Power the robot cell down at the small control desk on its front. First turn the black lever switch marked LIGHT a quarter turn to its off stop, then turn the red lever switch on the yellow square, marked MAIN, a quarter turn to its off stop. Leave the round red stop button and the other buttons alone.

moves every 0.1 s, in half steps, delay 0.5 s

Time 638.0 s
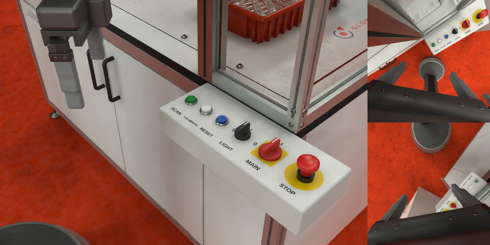C540 R466582370500600500508500600110e448489315 L493568447500600500492500400110e463494499

hold
R500504500 L500504500
R500514500e500514500 L500514500e500514500
R500528500e500530500 L500530500e500530500
R500542500e500542500 L500542500e500542500
R500552500e503548500 L500552500e501548501
R500552500e504550501 L500552500e501550501
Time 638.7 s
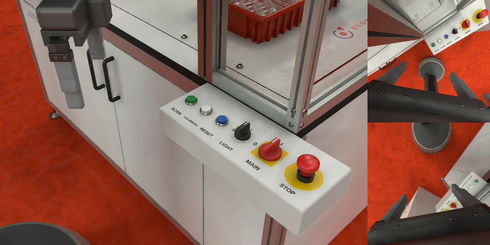C540 R466582370500600500508500600110e448489315 L493568446500600500492500400110e464494499

R500548500e503546500 L500548500e501548501
R500540500e500540500 L500540500e500540500
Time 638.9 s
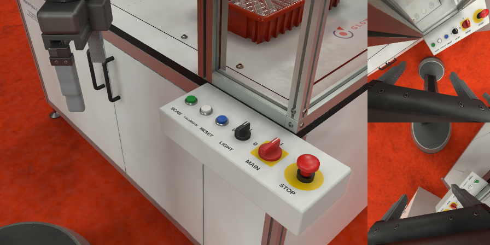C540 R466584370500600500508500600110e448490315 L493571446500600500492500400110e464495499

R497540500e500540500 L499538501e500540500
R499538501e500540500 L500536500e500538500
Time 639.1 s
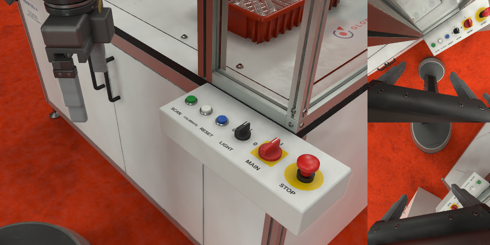C540 R466589370500600500508500600110e448494315 L493575446500600500492500400110e464499499

R500538500e500540500 L500538500e500540500
R500540500e500540500 L500540500e500540500
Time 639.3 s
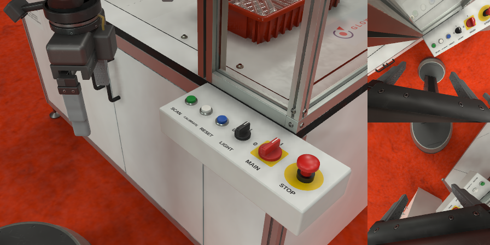C540 R466595370500600500508500600110e448500315 L493581446500600500492500400110e464505499

R500540500e499540499 L500540500e500540500
R500538500e499540499 L499540499e500540500
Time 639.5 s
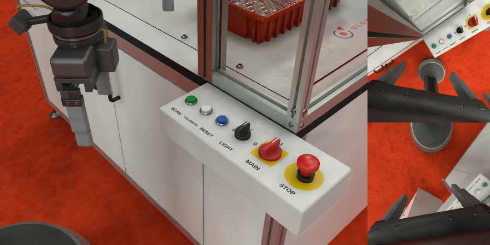C540 R466599370500600500508500600110e448504315 L493586446500600500492500400110e464509499

R500536500e497538500 L499536499e499538499
R500528500e493532499 L499528501e496532499
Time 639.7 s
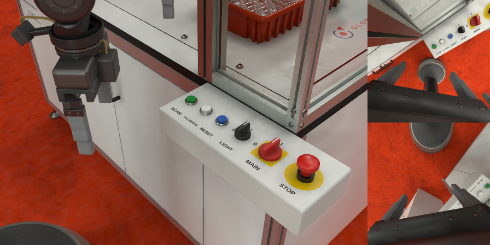C540 R465603370500600500508500600110e448508315 L493590446500600500492500400110e464513500

R500514500 L499512501
hold
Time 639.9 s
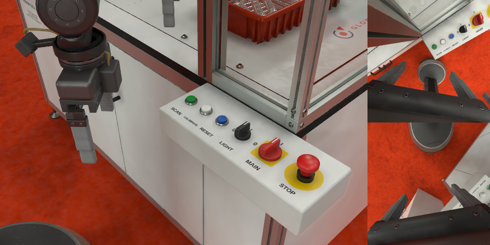C540 R466608370500600500508500600110e448513315 L493594447500600500492500400110e464518500

hold
L500502500
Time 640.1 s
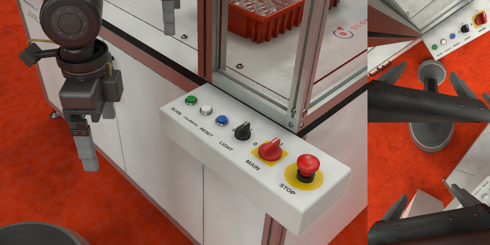C540 R466612370500600500508500600110e448517315 L493598446500600500492500400110e464522499

hold
R500500500
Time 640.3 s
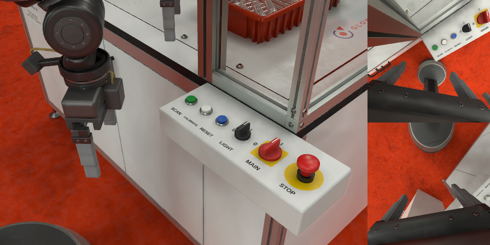C540 R466614370500600500508500600110e448520315 L493601447500600500492500400110e464526499

R501500501500504500500
R503500503501508499496
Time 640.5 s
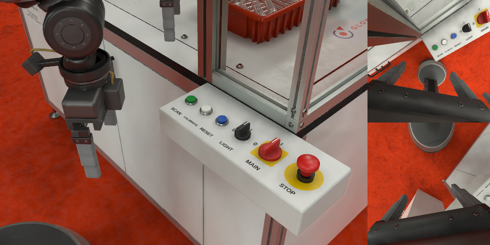C540 R466614370500600500508500600110e448521315 L493600447500600500492500400110e463526499

R506502505503514500500
R509504508504522501492
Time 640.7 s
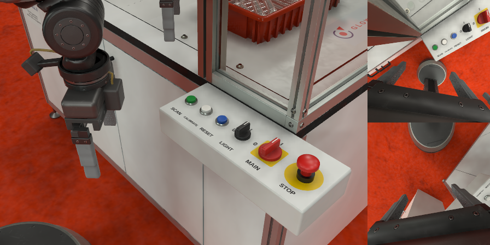C540 R466614370500600500508500600110e448521315 L493601447500600500492500400110e463526499

R513506509504528501500
R516506509504532501496
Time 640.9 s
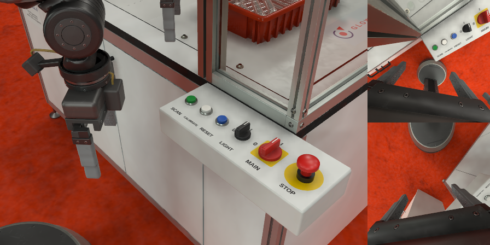C540 R466614370500600500508500600110e448521315 L493601447500600500492500400110e464526499

R517504511506534500500
R519506515506534500496
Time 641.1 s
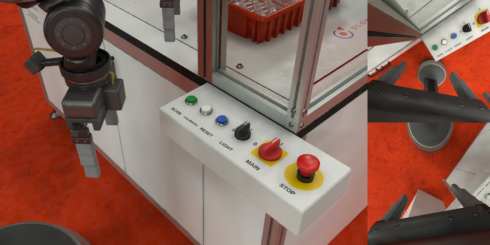C540 R466614370501600500512500599110e448521315 L493601447500600500492500400110e464526499

R522508518506536500500
R525508517504536498496
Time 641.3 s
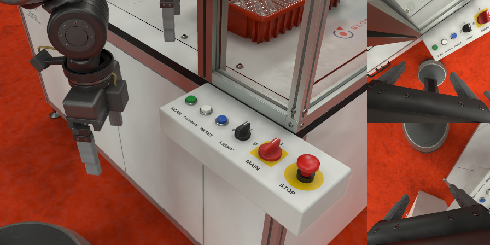C540 R467615371500600502518498598102e448522315 L493601447500600500492500400110e464526499

R528508520504534498500
R531510523506534500495
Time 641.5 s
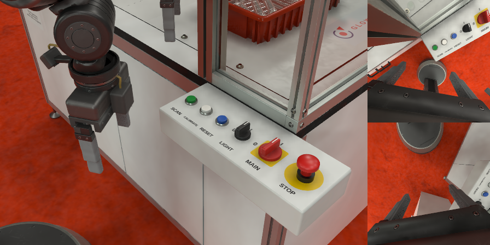C540 R469615372500600503529497596098e449523315 L493601446500600500492500400110e464526499

R534512526506536500500
R536514526506536500496
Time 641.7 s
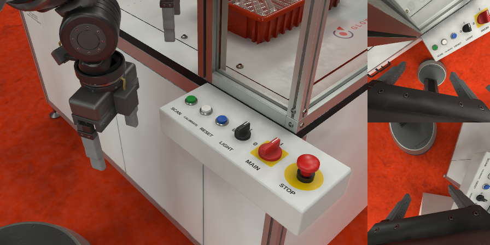C540 R471616374500600506544495590094e450525315 L493601446500600500492500400110e464526499

R539514525506534500500
R543512527506534500496
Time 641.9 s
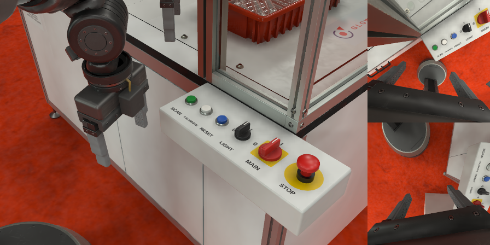C540 R473617375501600507553494585090e451527316 L493601446500600500492500400110e464526499

R542512528506534500500
R541512530506536500496
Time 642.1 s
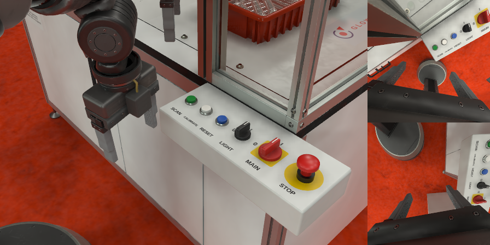C540 R478618378503600509566492575085e453528317 L493601447500600500492500400110e464526499

R539512528506536500500
R542512528504534498496
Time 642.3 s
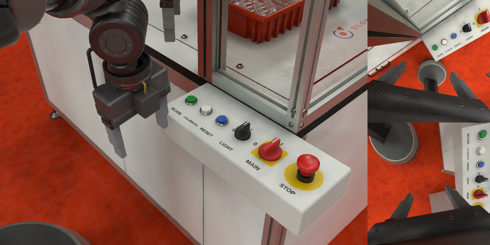C540 R482620381504599510575491565081e454531319 L493601447500600500492500400110e464526499

R544514530504534498500
R544514530507534498496
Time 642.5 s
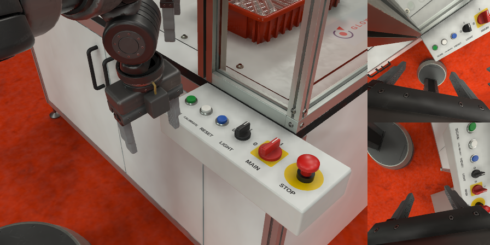C540 R486621383505599512583490555077e456533322 L493601446500600500492500400110e464526499

R544514530507536498500
R545514528506536500496
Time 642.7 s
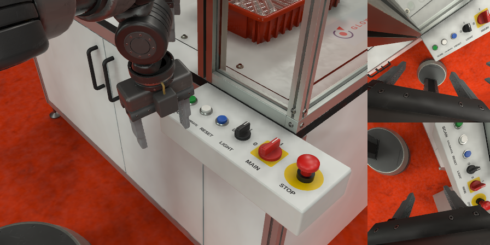C540 R490622386506599513589489543073e458535325 L493601447500600500492500400110e464526499

R545514528506534500500
R543514527504534498496
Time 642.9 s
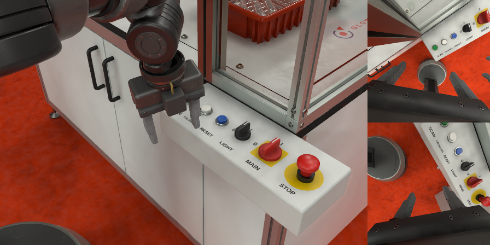C540 R494623389507599513593488535069e459537328 L493601446500600500492500400110e464526499

R541512527504534498500
R539512528506534500496
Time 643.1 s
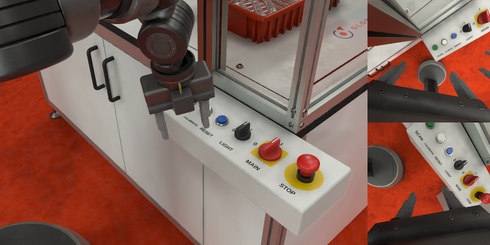C540 R499625392509599514597488522065e461540331 L493601447500600500492500400110e464526499

R538510527506534500500
R533510523504536498496
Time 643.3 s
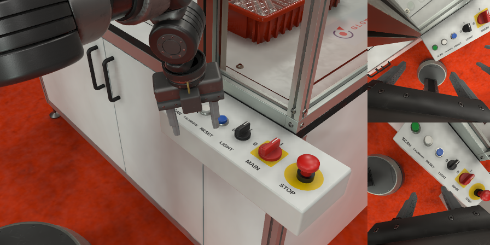C540 R505627395511598515599488506061e462543335 L493601446500600500492500400110e464526499

R530510520504536498500
R526510519506534500495
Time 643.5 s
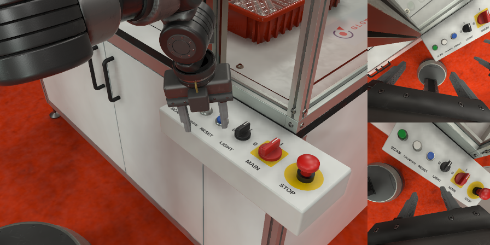C540 R509628398514598515599487493057e463545339 L493601447500600500492500400110e464526499

R525508517507534498500
R523506513506536497496
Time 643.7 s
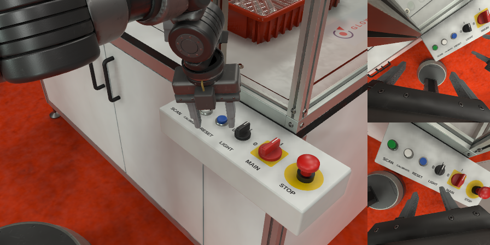C540 R514629401515598515597488480053e464547343 L493601447500600500492500400110e464526499

R519506512504536498500
R517506511506534500500
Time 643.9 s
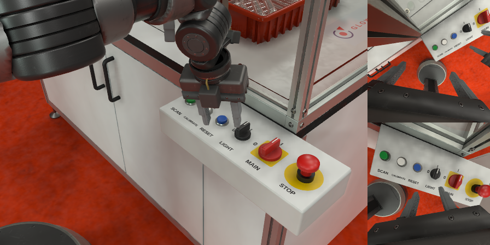C540 R517630403517597514594488467049e465550348 L493601447500600500492500400110e464526499

R516504509506530500500
R514504505503526500496
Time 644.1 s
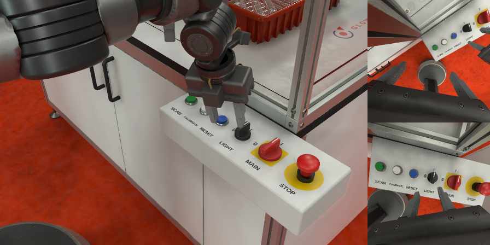C540 R520632405519597514589489456044e465552351 L493601447500600500492500400110e464526499

R510502504503520500500
R506502505503514500500
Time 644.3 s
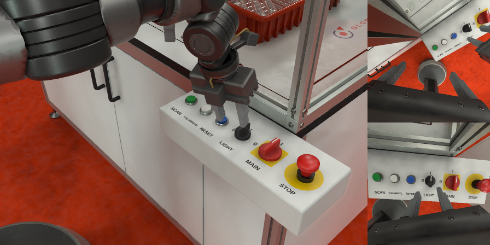C540 R522632406521597514584489447040e465553354 L493601447500600500492500400110e464526499

R503500503501508499500
R501500501
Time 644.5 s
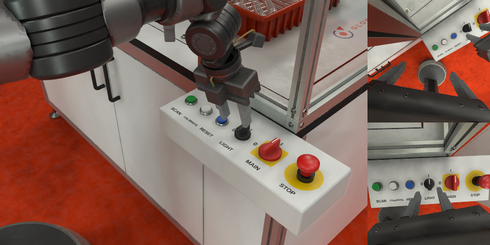C540 R524633408523596513575491434040e465555356 L493601447500600500492500400110e464526499

hold
R500500500500500500500
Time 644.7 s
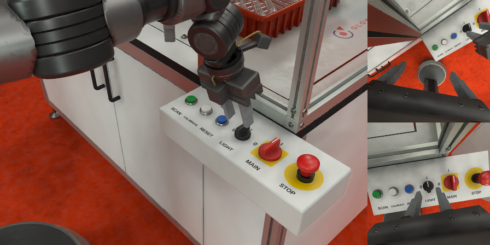C540 R525633408524596511568492428036e465556359 L493601447500600500492500400110e464526499

hold
R500504500
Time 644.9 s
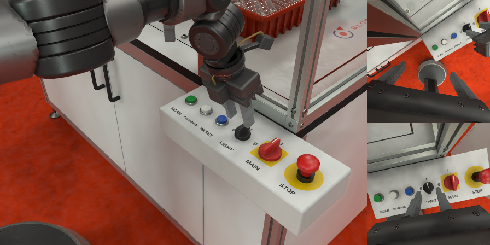C540 R526634409525596511565492424036e465557360 L493601447500600500492500400110e464526499

R503508500
R504514501
R504520501
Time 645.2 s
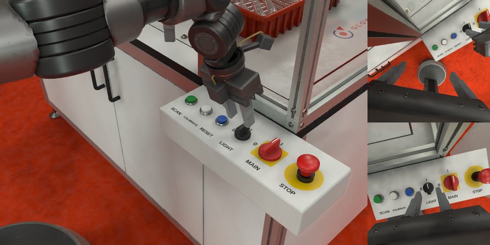C540 R526634409525596511565492424036e465557360 L493601447500600500492500400110e464526499

R506526503
R506526503
R506520503
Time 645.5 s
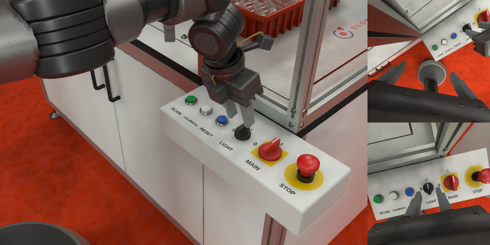C540 R526634409525596511564492424036e465557360 L493601447500600500492500400110e464526499

R504512501
R501508499
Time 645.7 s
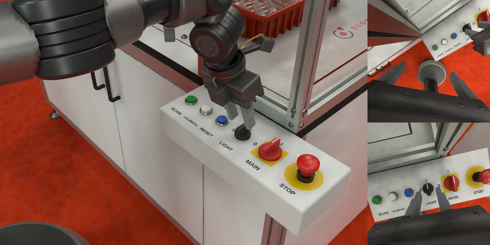C540 R527635409525596511565492424036e465558361 L493601447500600500492500400110e464526499

hold
hold
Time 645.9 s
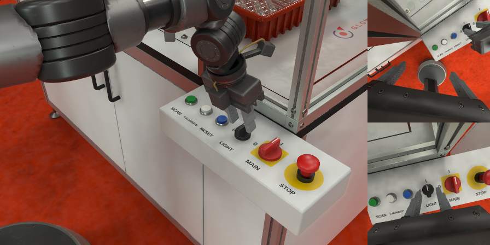C540 R527638409525596511565492424036e465560362 L493601447500600500492500400110e464526499

R500500500500500500492
hold
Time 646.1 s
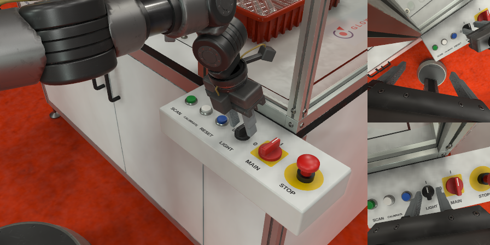C540 R528640409525596511565492424036e465562363 L493601447500600500492500400110e464526499

R499500501500500500492
R500500500500500500492
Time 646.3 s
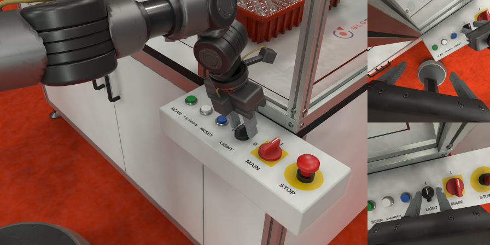C540 R528641409525596511565492424036e465562363 L493601447500600500492500400110e464526499

R500500500500500500492
R500498500500500500492
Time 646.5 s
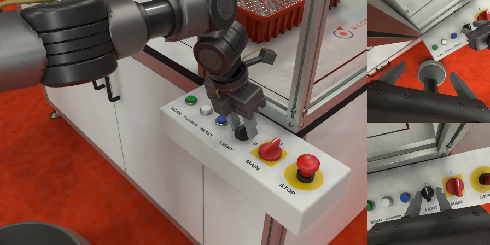C540 R528641409525596511565492424036e465562363 L493601447500600500492500400110e464526499

R500498500500500500493
R503498497500500500495
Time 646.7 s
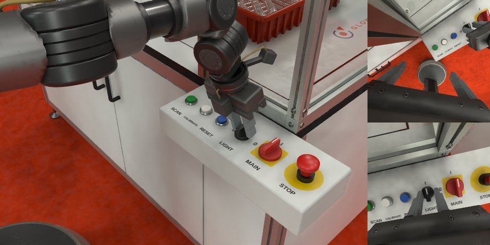C540 R528641409525596511565492424028e465562363 L493601447500600500492500400110e464526499

hold
R503498497499502499495
